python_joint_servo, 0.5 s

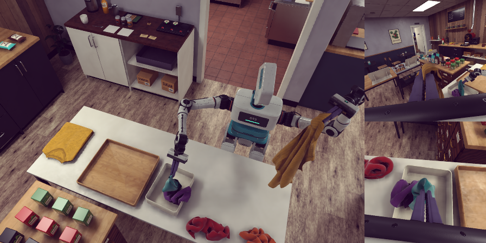R joints 109 52 -107 74 85 -61 30, 680 -397 219, 56 -5 -82, -10 -100 0, 5. L joints 136 49 -43 66 97 -93 4, 417 303 782, 80 -58 -14, -58 -81 0, 4. Torso joints 330. Base. Camera 1392 -44 1721, -59 -23 -77, -36 93 -1
right.servo_j([1.909, 0.901, -1.863, 1.294, 1.488, -1.072, 0.532])
right.gripper.move(0.005)
left.servo_j([2.371, 0.847, -0.746, 1.144, 1.687, -1.627, 0.063])
left.gripper.move(0.004)
torso.move(0.330)
base.move(0.000, 0.000, 0.000)

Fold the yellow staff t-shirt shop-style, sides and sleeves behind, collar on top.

right.servo_j([1.756, 0.836, -1.850, 1.161, 1.530, -1.042, 0.462])
right.gripper.move(0.006)
left.servo_j([2.371, 0.848, -0.745, 1.144, 1.687, -1.626, 0.064])
left.gripper.move(0.000)
